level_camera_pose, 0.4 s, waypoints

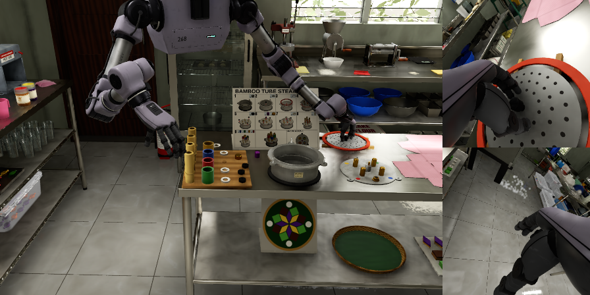R -162 473 1007, 0 100 0, 90 0 -43, 96, tips 15 -12 123, 26 105 124, 5 106 125, -16 106 122, -40 102 103. L 625 771 1759, 0 100 0, -78 0 -62, 45, tips 15 -17 124, 23 -77 125, 5 -77 125, -11 -40 66, -27 -37 60. Base. Camera 806, 0 43 90, 100 0 0
R459618502500600500590500457096t500500500i500500500m500500500r500500500l500500500 L656693690500600500422500438045t500500500i500500500m500500500r500500500l500500500 B500500500

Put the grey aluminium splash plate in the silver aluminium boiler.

L656692690500600500422500438033t500492500i499507500m500507500l500500499
